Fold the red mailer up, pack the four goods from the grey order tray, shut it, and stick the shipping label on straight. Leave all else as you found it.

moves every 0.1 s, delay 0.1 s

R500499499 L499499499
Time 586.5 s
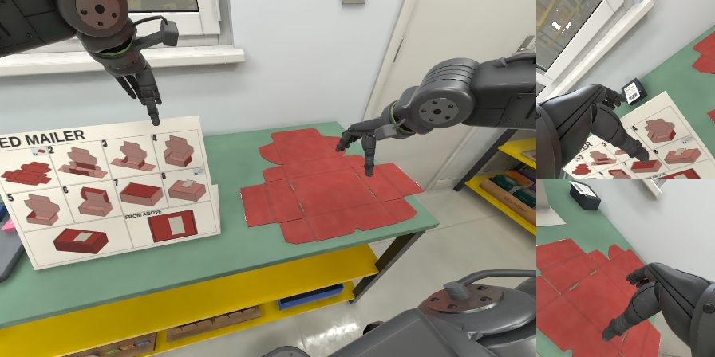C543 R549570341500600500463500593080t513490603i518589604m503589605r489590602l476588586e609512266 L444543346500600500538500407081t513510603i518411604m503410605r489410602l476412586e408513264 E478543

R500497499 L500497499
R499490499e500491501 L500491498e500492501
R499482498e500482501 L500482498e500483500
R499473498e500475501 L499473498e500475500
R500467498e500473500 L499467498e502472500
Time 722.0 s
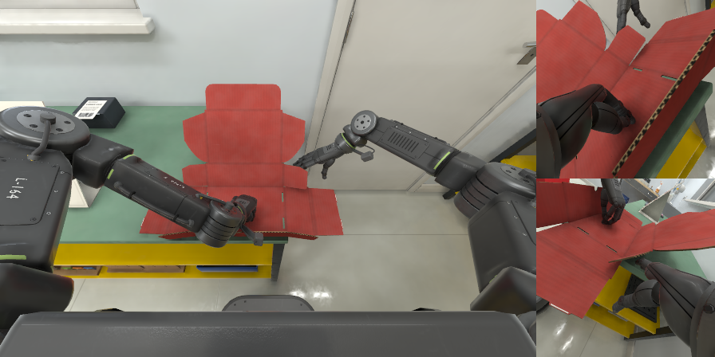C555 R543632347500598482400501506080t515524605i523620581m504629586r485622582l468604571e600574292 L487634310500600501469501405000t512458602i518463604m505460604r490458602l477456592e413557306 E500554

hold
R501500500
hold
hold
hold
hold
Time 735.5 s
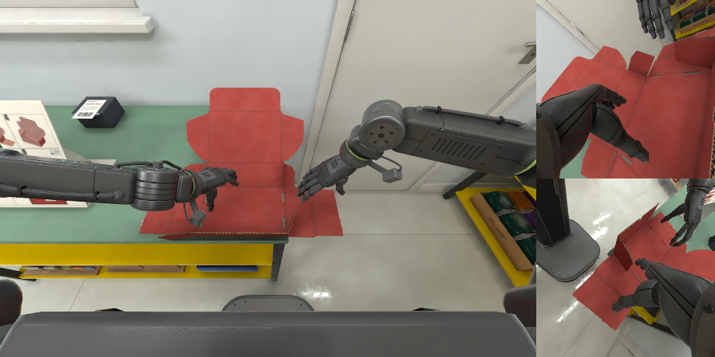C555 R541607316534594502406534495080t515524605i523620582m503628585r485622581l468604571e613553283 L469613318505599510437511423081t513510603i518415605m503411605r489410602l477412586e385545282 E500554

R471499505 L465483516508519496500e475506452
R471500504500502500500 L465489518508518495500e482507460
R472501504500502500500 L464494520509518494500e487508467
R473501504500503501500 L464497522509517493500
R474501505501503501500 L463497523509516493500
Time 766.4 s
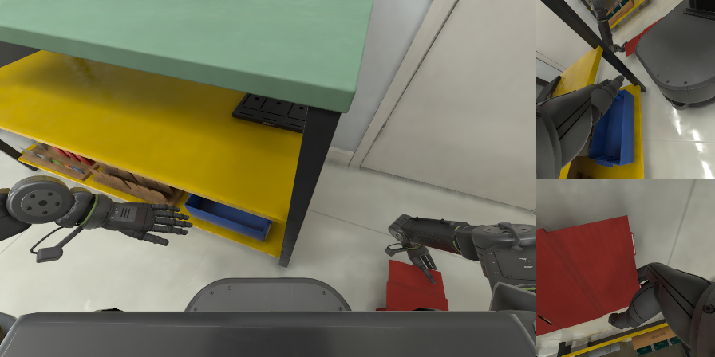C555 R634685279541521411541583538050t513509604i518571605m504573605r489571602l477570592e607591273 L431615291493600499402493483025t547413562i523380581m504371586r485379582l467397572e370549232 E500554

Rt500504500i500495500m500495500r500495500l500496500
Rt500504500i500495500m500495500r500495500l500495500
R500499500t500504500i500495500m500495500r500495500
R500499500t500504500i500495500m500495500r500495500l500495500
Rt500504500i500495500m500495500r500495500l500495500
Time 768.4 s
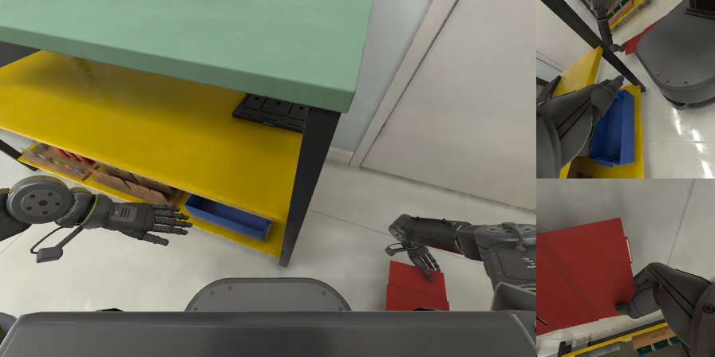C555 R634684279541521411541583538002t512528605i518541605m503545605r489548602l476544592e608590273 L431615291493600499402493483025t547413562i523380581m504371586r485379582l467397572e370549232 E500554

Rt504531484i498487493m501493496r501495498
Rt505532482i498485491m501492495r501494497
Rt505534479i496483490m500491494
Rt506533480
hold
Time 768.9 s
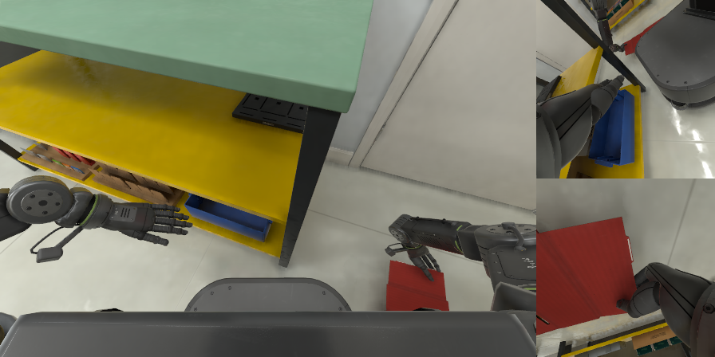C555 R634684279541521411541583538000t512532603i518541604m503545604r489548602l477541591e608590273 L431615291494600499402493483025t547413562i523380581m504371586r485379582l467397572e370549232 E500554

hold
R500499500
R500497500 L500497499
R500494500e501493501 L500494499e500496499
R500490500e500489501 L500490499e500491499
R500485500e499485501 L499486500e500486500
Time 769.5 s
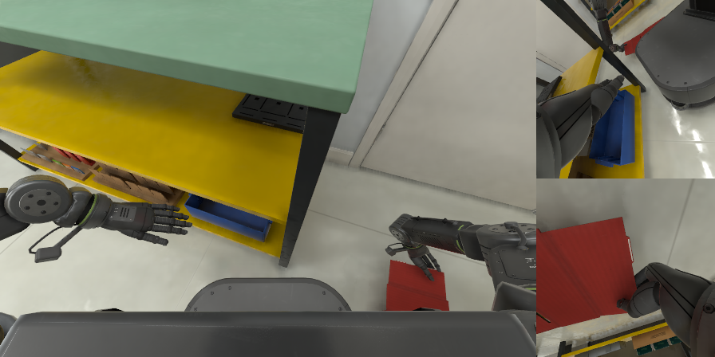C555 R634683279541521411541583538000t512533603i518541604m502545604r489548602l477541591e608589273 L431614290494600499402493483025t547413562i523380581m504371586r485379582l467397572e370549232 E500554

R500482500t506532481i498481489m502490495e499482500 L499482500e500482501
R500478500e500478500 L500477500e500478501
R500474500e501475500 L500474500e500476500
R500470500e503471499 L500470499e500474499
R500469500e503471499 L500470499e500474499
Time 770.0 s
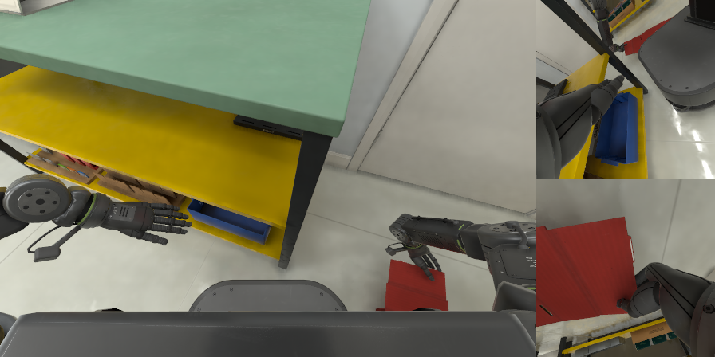C555 R634683279541521411541583538000t512533603i517542605m502544604r489547602l477540591e608590273 L431614290494600499402493483025t547413562i523380581m504371586r485379582l467397572e370549232 E500554

R500471500e502472499 L500471499e500474499
R500473500e501474500 L500473500e500475500
R500476500e499476500 L500476500e500476501
R500476499e499476500 L500476500e500476501
R500475499e499475500 L500475500e500475500
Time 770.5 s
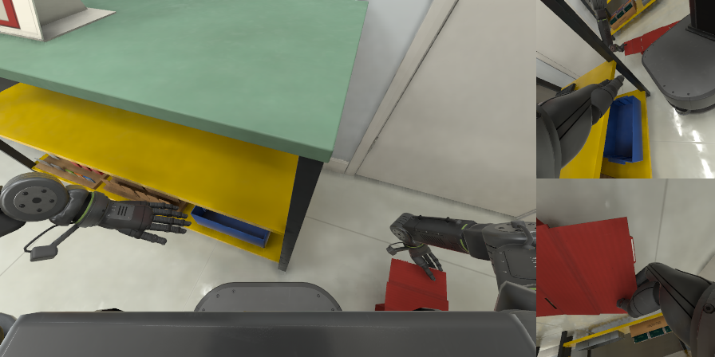C555 R634682279541521411541583538000t512533603i517542605m502544604r489547601l477540591e609589273 L431613290493600499402493483025t547413562i523380581m504371586r485379582l467397572e370549231 E500554

R500473500e500474500 L500473500e500474500
R500474500i498480488r501495498l500502501e500475500 L500474499e500475500
R500475500e500476500 L500475499e500476500
R500476500e500476500 L500476499e500476500
R500475500e500476500 L500476500e500477500
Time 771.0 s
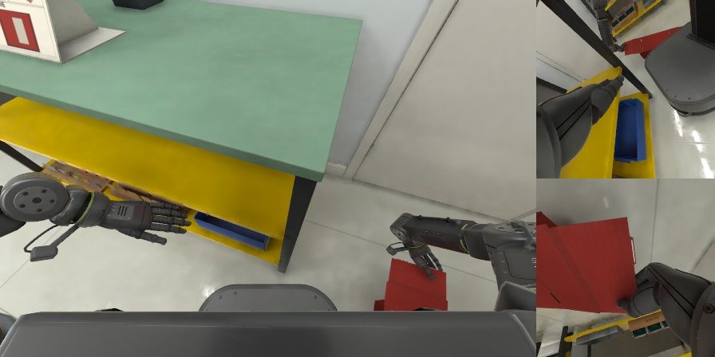C555 R634682279541521411541583538000t512533603i518542605m502544604r490547601l477539591e609589273 L431613290493600499402493483025t547413562i523380581m504371586r485379582l467397572e370549231 E500554

R500475500e500475500 L500476500e500476500
R500476499e499477500 L500477500e500477501
R500475499e499475500 L500475499e500475500
R500474500e499475500 L500474499e500474500
R500473500e499474501 L500474499e500474500
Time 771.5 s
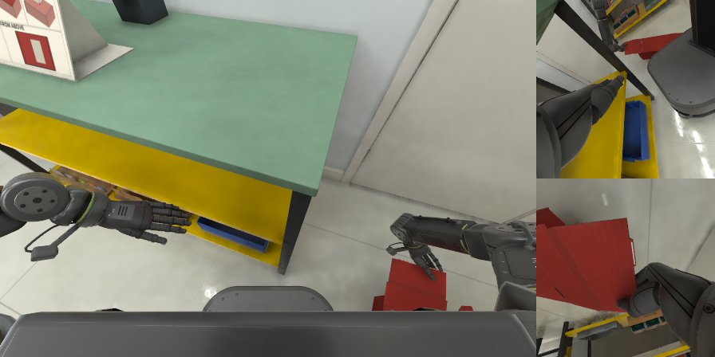C555 R634682279541521411541583538000t513533603i518542605m502544604r490546601l476539591e609589272 L431613290494600499402493483025t547413562i523380581m504371586r485379582l467397572e370549231 E500554

R500472500e500473500 L500473499e500474500
R500473499e500473500 L500473500e500474500
R500473499e500474500 L500473499e500474500
R500474500t505531482i498479487l502502501e499475500 L499474499e500474500
R500474500e499475501 L499474499e500474501
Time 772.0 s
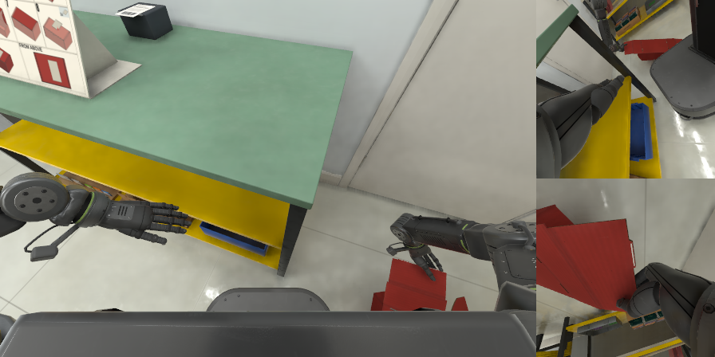C555 R634682279541521411541583538000t513533603i518542605m502544604r490546601l476539591e609589272 L431613290493600499402493483025t547413562i523380581m504371586r485379582l467397572e370549231 E500554

R500474500e499475501 L500475500e500474501
R500475499e499475501 L500475500e500475501
R499475500e499476500 L500475500e500475501
R499474500e500475500 L500473499e500475500
R500474500e500475500 L500474499e500475500
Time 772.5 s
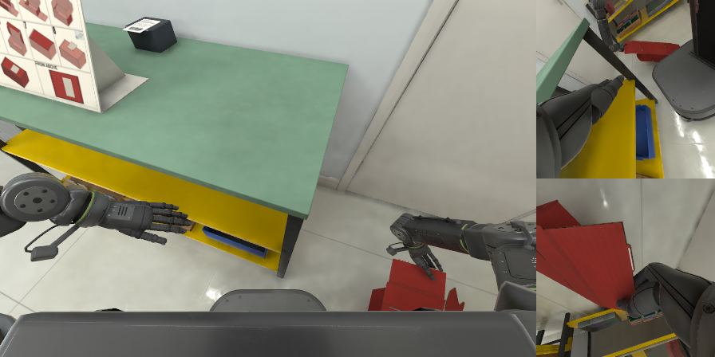C555 R634682279541521411541583539000t513533603i517541604m502544604r490546601l476538591e609589273 L431613290493600499402493483025t547413562i523380581m504371586r485379582l467397572e370549231 E500554

R500474499e500475500 L500475499e500476500
R500474499i498480488m502492496l504502500e500475500 L500475499e500475500
R500475499t505533481m501494497r500499500l504499499e499476500 L500476500e500476501
R500475500l500500499e499476501 L500475499e500475501
R500475500e499476501 L500475500e500476501
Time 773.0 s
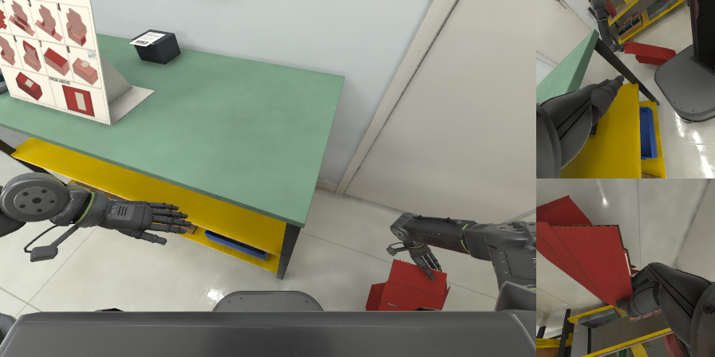C555 R634682279541521411541583538000t513532604i518541604m504542604r490543600l479540591e609588272 L431613290493600499402493483025t547413562i523380581m504371586r485379582l467397572e370549231 E500554

R500475500e499476501 L500475499e500476500
R500474499e500475500 L500475499e500476500
R500474499e500475500 L500475499e500475500
R500475499499500500500e499476500 L500475499e500475500
R500476500e498477501 L500476499e500476501
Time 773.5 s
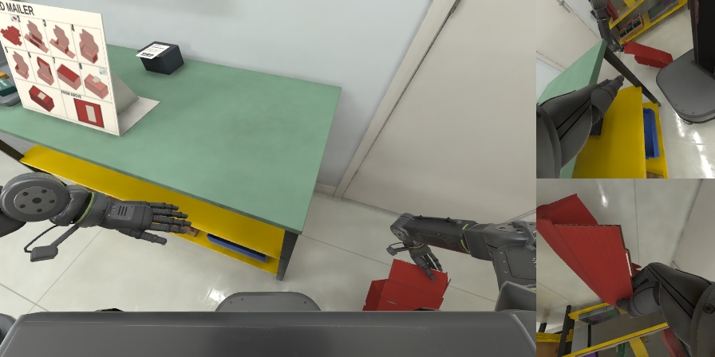C555 R634681279541521411541583539000t513532604i518541604m503542604r490543600l477541590e609588272 L431613290493600499402493483025t547413562i523380581m504371586r485379582l467397572e370549231 E500554

R500476500e499477501 L499476500e500476501
R500477500e499477500 L499477500e500478501
R500477499e499478500 L500478499e500478501
R500479499e497479501 L500480499e500478501
R499482499e495482502 L500483499e500478502
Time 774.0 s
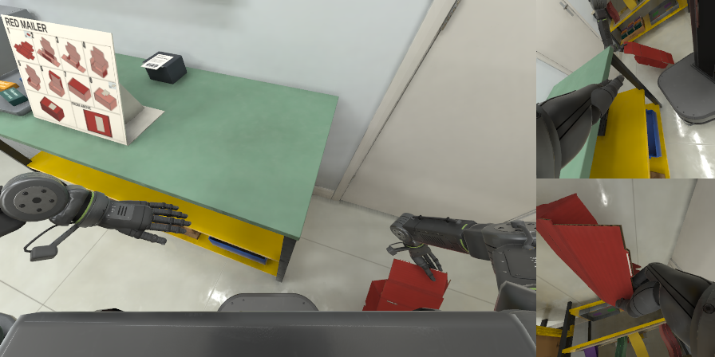C555 R634682279541521411541583538000t513532604i518541604m503542604r490543600l477541590e609589273 L431613290493600499402493483025t547413562i523380581m504371586r485379582l467397572e370549231 E500554

R499486500t503533481m501495498r500499500l500501501e495486501 L500486499e500483502
R499491500 L500491499
R500495499 L500494499
hold
hold
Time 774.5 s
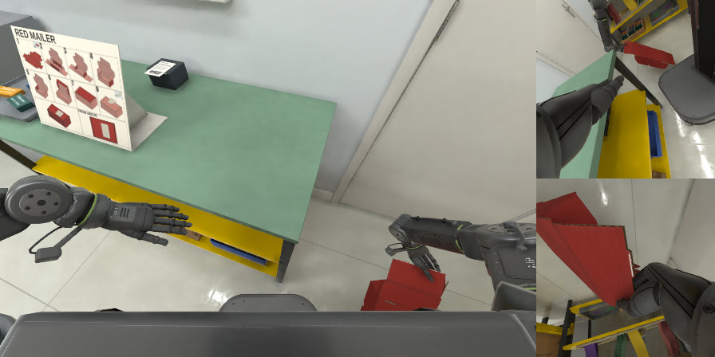C555 R634683279541520411541583538000t513532604i518541604m503542604r490543601l477542591e608589273 L431615290493600499402493483025t547413562i523380581m504371586r485379582l467397572e370549232 E500554

hold
hold
R500497500r500498499l500499500e499498501 L500498499e500497501
R500494500e499494501 L500495499e500493501
R500488500e499488501 L500489499e500488501
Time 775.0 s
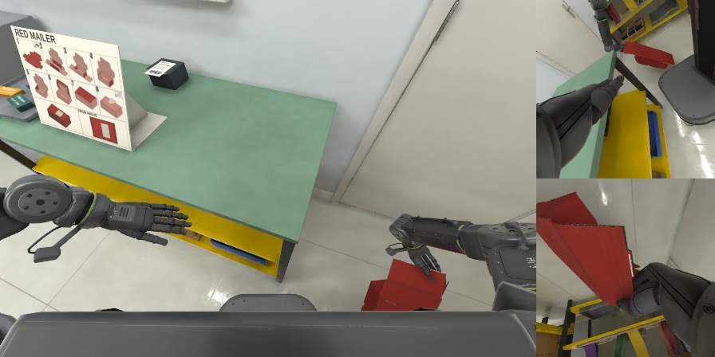C555 R634683279541520411541583538000t513532604i518541604m503542604r490542600l477541591e608589273 L431614290493600499402493483025t547413562i523380581m504371586r485379582l467397572e370549232 E500554

R500482499e500482500 L500482499e500483501
R500475499e502476499 L500475499e500479500
R500471499e504472498 L500471499e500477499
R499473500e502474499 L499473499e500477499
R500474500e501476500 L499475500e500478500
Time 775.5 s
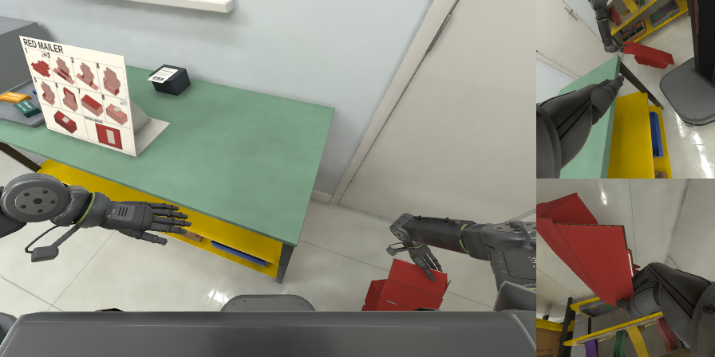C555 R634682279541521411541583538000t513532604i518541604m503542604r490542600l477541591e609589273 L431613290493600499402493483025t547413562i523380581m504371586r485379582l467397572e370549231 E500554

R500476500e499477500 L500477500e500478501
R500475499e500476500 L500476499e500477501
R500476499e499476500 L500476499e500477500
R500476499e499476500 L500476499e500476500
R500476499e499477500 L500476499e500476501
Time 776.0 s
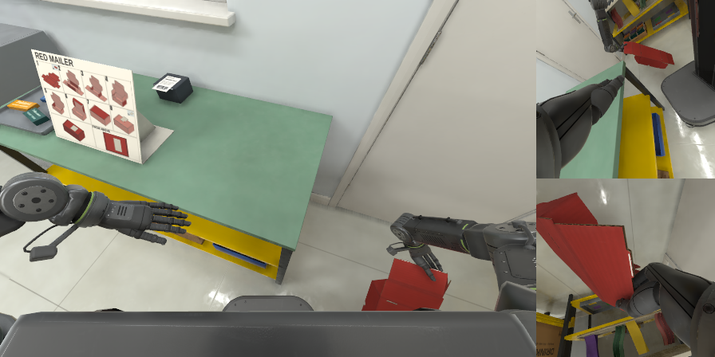C555 R634681279541521411541583538000t513532604i518541604m503542604r490542600l477541591e609588272 L431613290493600499402493483025t547413562i523380581m504371586r485379582l467397572e370549231 E500554

R499476499t502533482i498479488m501496498r500498499l500499500e499477500 L500477499e500476501
R500476499e499477501 L500477499e500476501
R500475500e500475500 L500475499e500477500
R500477500e499477501 L500476499e500478501
R500477500e499478500 L500477499e500478500
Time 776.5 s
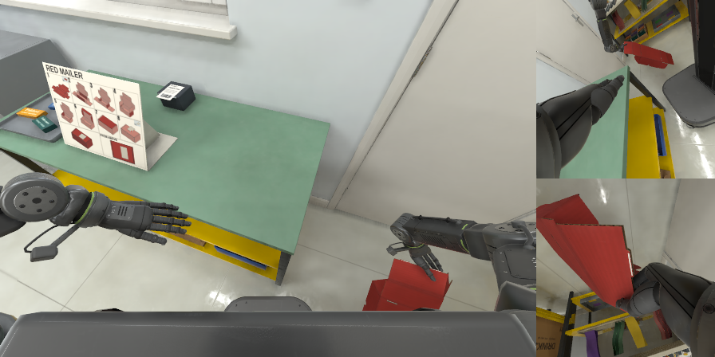C555 R634681279541521411541583538000t513532604i517542605m504543604r490542600l477540591e609588272 L431613290493600499402493483025t547413562i523380581m504371586r485379582l467397572e370549231 E500554

R500476499e499477500 L499477499e500477501
R500475499e499476500 L499476499e500476501
R500475499e499475500 L500476499e500475501
R499475499e499476500 L500475499e500476501
R499475499t502532481i498478486m500497498r501497499l500501500e499475500 L500475499e500476501
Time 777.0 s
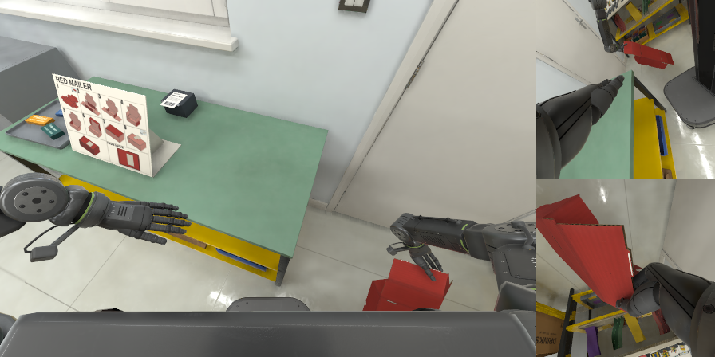C555 R634682279541521411541583538000t513532604i517542605m504543604r490542600l477540591e609589272 L431613290493600499402493483025t547413562i523380581m504371586r485379582l467397572e370549231 E500554

R500475499e499475501 L500475499e500475501
R500476499e499476501 L500477499e500476501
R500480500e497480501 L500480499e500477502
R500485500e495485501 L500485499e500482502
hold
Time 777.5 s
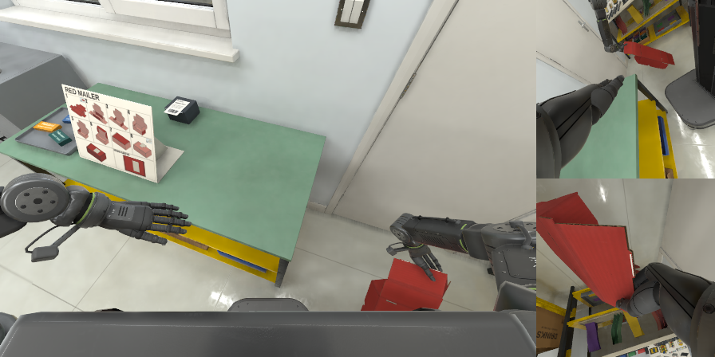C555 R634682279541521411541583538000t513532604i518541604m504543604r490542600l477541591e609589273 L431613290494600499402493483025t547413562i523380581m504371586r485379582l467397572e370549231 E500554

hold
hold
hold
R504493501501498501500 L499499499
R509486503502496503500 L497499498
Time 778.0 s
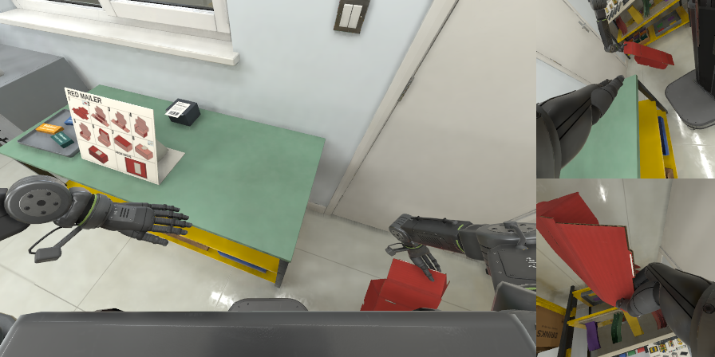C555 R634683279541521411541583538000t513532604i518541604m504543604r490541600l477541591e608589273 L431615290493600499402493483025t547413562i523380581m504371586r485379582l467397572e370548232 E500554

R516475506504494505500 L495499496
R522467508505492507500 L494500495500499500500
R526462509506491508500 L493500494
R526460509507490508500i498479487m500498499r500496498l500499500 L493500494
R523458509507491506500 L493499495500499500500
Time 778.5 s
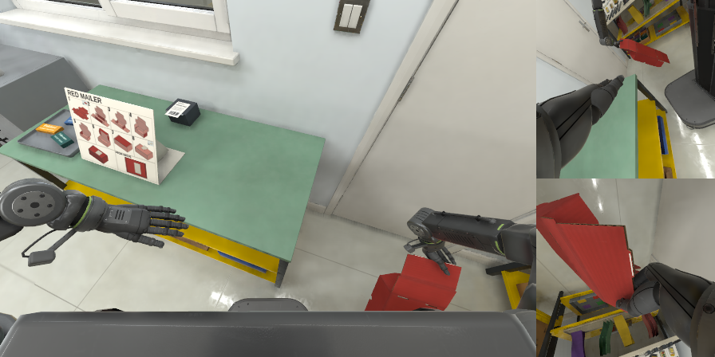C555 R642672283548531418529583548000t513532604i518542604m504543604r490541600l477541591e617578267 L429615289494600499402493482025t547413562i523380581m504371586r485379582l467397572e370547229 E500554

R520455508507492503500 L493499495
R519454508507492501500 L493499495500499500500
R519453507507493500500 L493500495500499500500
R519452507507493500500 L492500495
R518452506506493500500 L492500495500499500500
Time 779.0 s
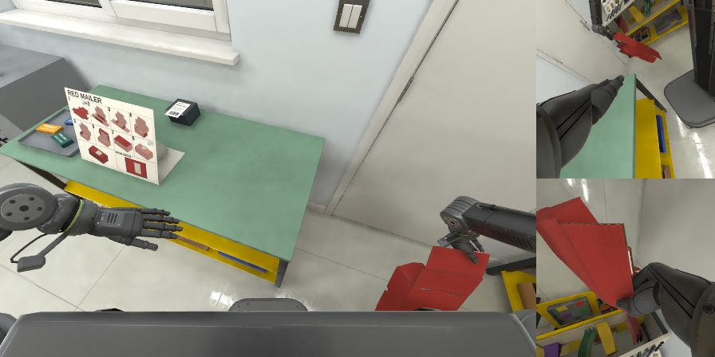C555 R651654287556542429519578560000t513532604i517542604m503543604r490541600l477540591e626564255 L426615287494600499402493481025t547413562i523380581m504371586r485379582l467397572e371546226 E500554

R515452507507493500500 L493500495500499500500
R511452507508494499500 L493500495
R506450506509495499500 L493500495500499500500
R503448505509495499500 L493500494500499500500
R500448505509495500500 L493500494
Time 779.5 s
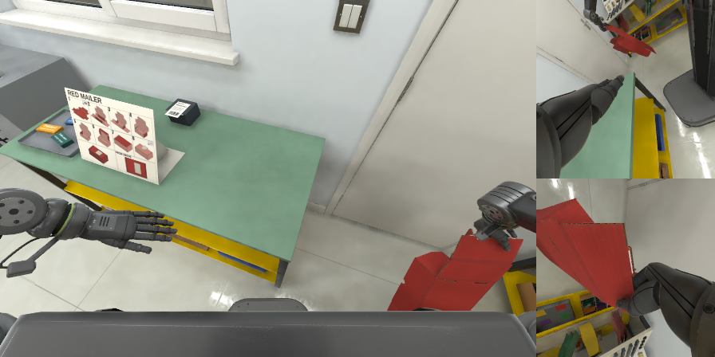C555 R657633291563550440513570571000t513532604i517542604m503543604r490541600l477540591e629554241 L423615286494600498402493480025t547413562i523380581m504371586r485379582l467397572e371545223 E500554

R499449504510495500500i498478487m500498500r501496498l500501500 L493500494500499500500
R499449504510495500500e498491468 L493500494e502498495
R499449504510495499500 L493500495500499500500
R494450505510495500500 L493500495
R489451505511495500500 L492500495501498500500
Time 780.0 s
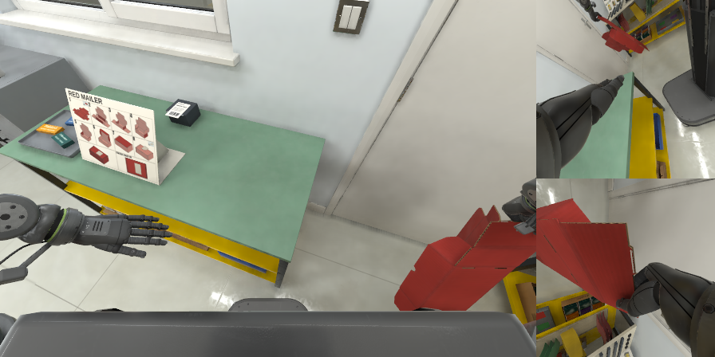C555 R656613294567558453507558581000t513532604i517542605m503543605r490541600l477540591e628550227 L421616284494600498403494478025t547413562i523380581m504371586r485379582l467397572e372544220 E500554

R484451505512495501500e495492477 L492500494
R481452505512495501500e495488479 L493500494
R481452506512495502500e494483483 L493500494500499501500
R482455507511495502500e495482486 L493500495e503499494
R487468506508496501500
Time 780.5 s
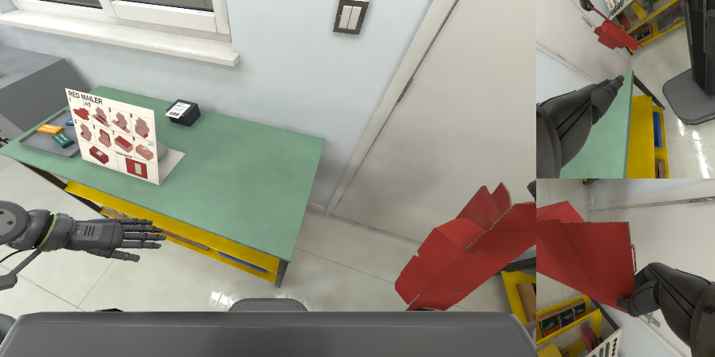C555 R650592297569566469499543590000t513533604i518542605m503543605r490541600l477541591e626545217 L418615282493600499403493476025t547413562i523380581m504371586r485379582l467397572e373542216 E500554

R493482503 L497499498
hold
hold
hold
Rt502531482i498477486r501495497l501499500
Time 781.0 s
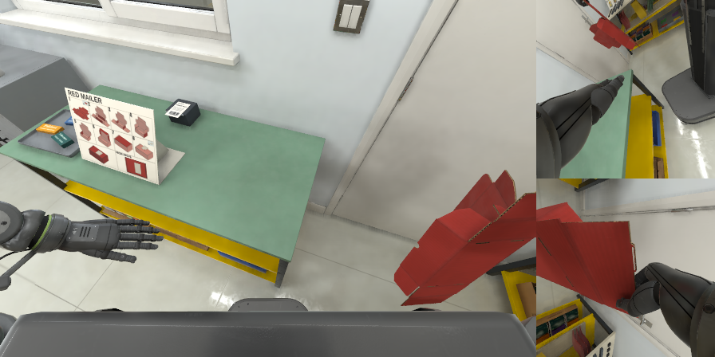C555 R647586298569568475497538592000t513533604i518542605m503543605r490541600l477541591e625542215 L417615281493600498403493476025t547413562i523380581m504371586r485379582l467397572e373542215 E500554

hold
hold
L499500500
hold
hold
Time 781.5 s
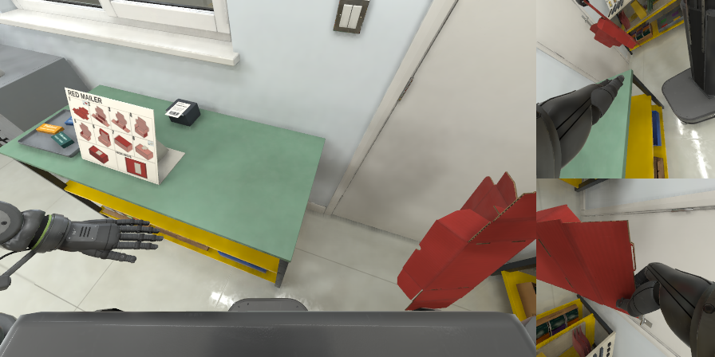C555 R647586298569568475497538592000t513533604i517542605m503543605r490541600l478540591e625542215 L417615281493600499403493476025t547413562i523380581m504371586r485379582l467397572e373542215 E500554

L499500499
hold
hold
hold
R493484502505499500500e497491496 L497500498
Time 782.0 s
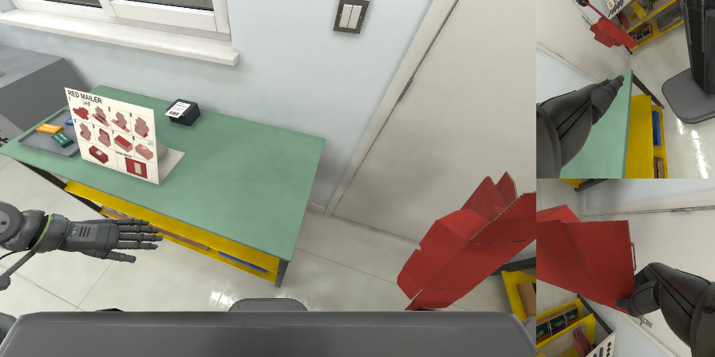C555 R647586298569568475497538592000t513533604i517542605m503543605r490541600l478540592e625542215 L416615281493600499403493476025t547413562i523380581m504371586r485379582l467397572e373542215 E500554

R487469505509497501500e495484491 L495500497500499500500
R480458507511495502500e494482489 L493500496
R477456507512494502500 L492500495
R474459508512493503500 L492501494500499499500
R473463508512492503500 L493501495
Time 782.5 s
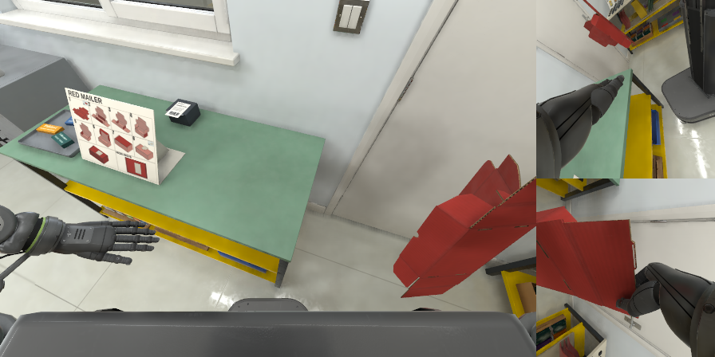C555 R641573301569571488491525596000t513533604i517542605m503543605r490541600l478540592e624537212 L414616280493600499403493475025t547413562i523380581m504371586r485379582l467397572e374542213 E500554

R472465508512492504500 L493500495500499500500
R472466508512491504500 L493500496
R471466508512491504500 L493500496500499500500
R470466508512491503500 L493501495500499500500
R470466509512491503500 L493500495
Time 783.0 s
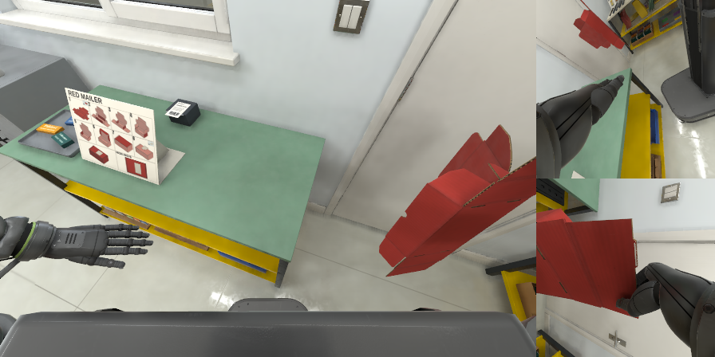C555 R629558306565575509478508597000t513533604i517542605m503543605r490541600l477540592e623538209 L411616278494600498404493474025t547413562i523380581m504371586r485379582l467397572e375541211 E500554

R470465509512492504500 L493500496500499500500
R470465508512492504500t501530483r500496498 L493500496
R471465508512491504500 L494500496500499500500
R472466509512491504500e506508514 L494500495500499500500
R472468510511491504500 L493500495e503499493
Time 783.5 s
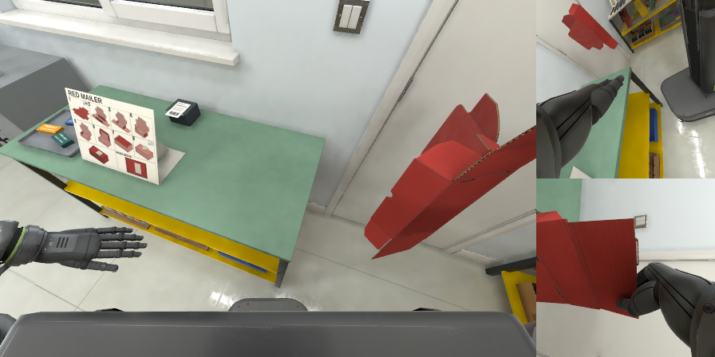C555 R616543310559575530466490593000t512533604i517542605m503543605r490541600l477540592e624540212 L408616277494600498404493473025t547413562i523380581m504371586r485379582l467397572e376540208 E500554

R471471510510490505500r501495497e506507520 L493500495500499500500
R469473510509489506500 L493500495
R468473509509489506500 L493500495500499501500
R468473509509489506500 L493500495
R468473509509489506500 L493500495500499500500
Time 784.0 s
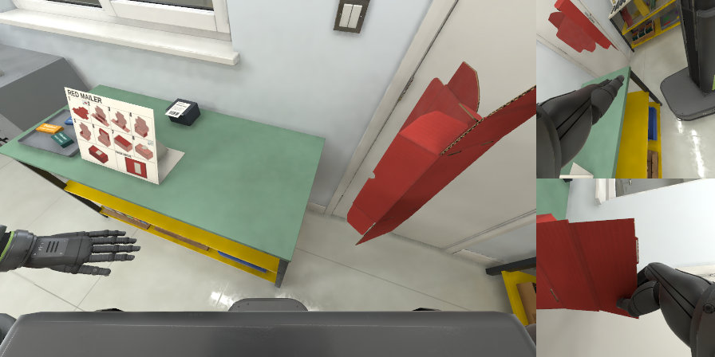C555 R603531315548574548454474585000t512533604i517542605m503543605r489541600l477540592e627542220 L406616274493600498404493472025t547413562i523380581m504371586r485379582l467397572e377539206 E500554

R468474509509489506500 L493500494500499500500
R468474508509489506500 L493499495
R469475508508489506500l502499499 L493499495500499500500
R473478507507490505500 L494500496500499500500
R479483506506492504500 L496501496
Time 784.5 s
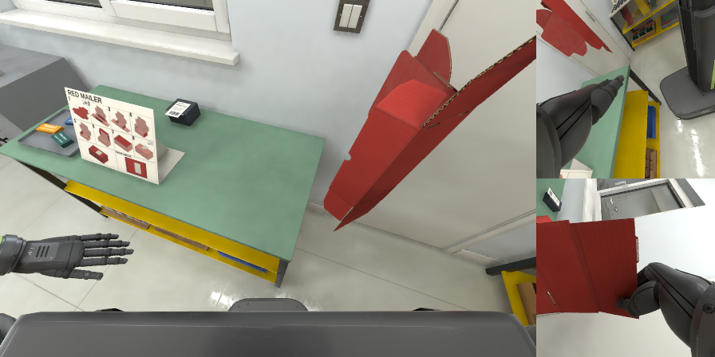C555 R589520320532570563444460573000t512533604i517542605m503543605r489541600l477541592e629544233 L403615273493600498405493470025t547413562i523380581m504371586r485379582l467397572e379538203 E500554

R487489503l502498499
L499500498
hold
R500499499501500501500
hold
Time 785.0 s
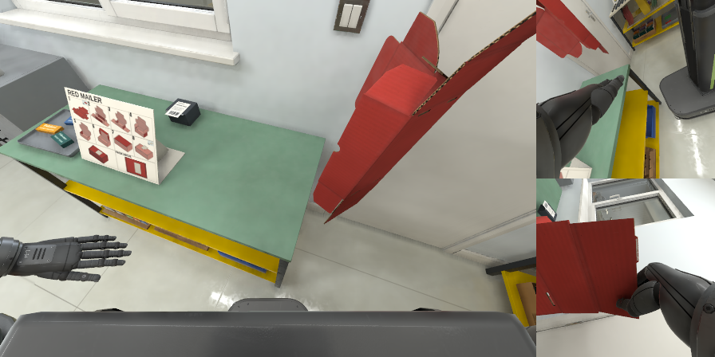C555 R584516321527568568442456568000t512533604i517542605m503543605r489541600l477541592e629545240 L402616272493600498405493470025t547413562i523380581m504371586r485379582l467397572e379538202 E500554

hold
hold
R493499501501497500500
R485498504502495501500
R475497508503491501500e499500520
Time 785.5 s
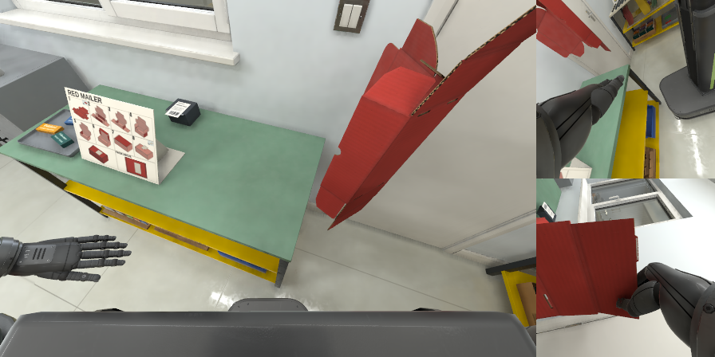C555 R583516321526568569441455567000t512533604i517542605m503543605r489541600l477541592e629545240 L402616272493600498405493470025t547413562i523380581m504371586r485379582l467397572e379538202 E500554

R467497511503488502500
R461497514504486502500t501529484m500499499r502494497l503497499e495502532
R459496514504485502500
R459495514504485502500
R460494514504485502500r500495497
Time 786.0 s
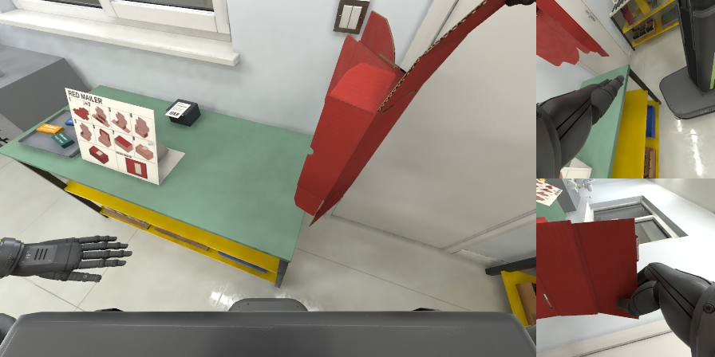C555 R568516327512565575431451553000t512533604i517542605m503543605r491541600l477540592e627547252 L402616272493600498405493470025t547413562i523380581m504371586r485379582l467397572e379538203 E500554

R460494513504486502500e488503537
R459495513504486502500
R458497512503486502500
R457499512502487502500
R457500512502487502500
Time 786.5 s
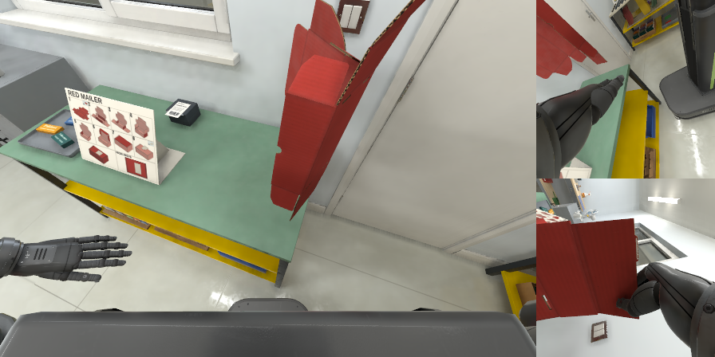C555 R550514333494562578423448536000t512533604i517542605m503543605r490541600l477540592e622548268 L402616272493600498405493470025t547413562i523380581m504371586r485379582l467397572e379538202 E500554

R457499512503487502500
R458499512503487502500l505498498
R459499512502487502500
R458499511502487502500e476501529
R457499510502488502500l504499499
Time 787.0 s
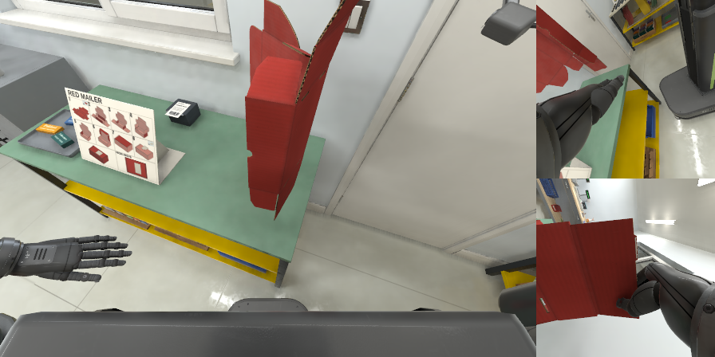C555 R531514339478560577419445520000t512533604i517542605m503543605r490542600l477540591e613549283 L402616272493600498405493470025t547413562i523380581m504371586r485379582l467397572e379538202 E500554

R456499509502489502500
R456500508502489502500
R456501508502489502500
R456501507502489502500
R456502506501489502500
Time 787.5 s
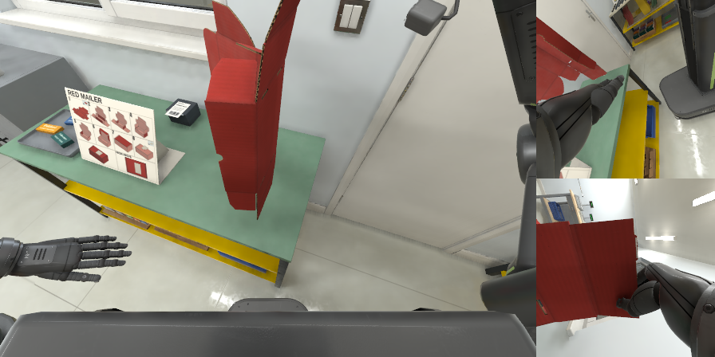C555 R512514344464558573418444505000t512533604i517542605m503543605r489542600l477540591e602549295 L402616272493600498405493470025t547413562i523380581m504371586r485379582l467397572e379538202 E500554

R456501506501490502500
R457502506501490502500
R457501505502490503500
R456502503502490503500
R456502500502490503500i498476485r502493496l505500499
